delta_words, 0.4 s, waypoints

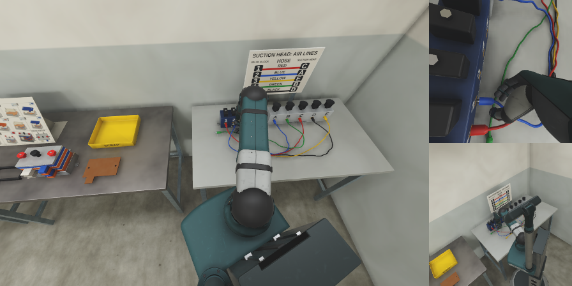R 140 885 732, -52 77 37, 70 63 -33, 25, tips 15 27 124, 24 66 125, 7 67 125. Base. Head -27 56. Camera 935, 0 83 57, 100 0 0

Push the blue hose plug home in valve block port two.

R left 1 down 1 away 5 tipaway 0 close 1t500500500i501499501m500500500 B500500500
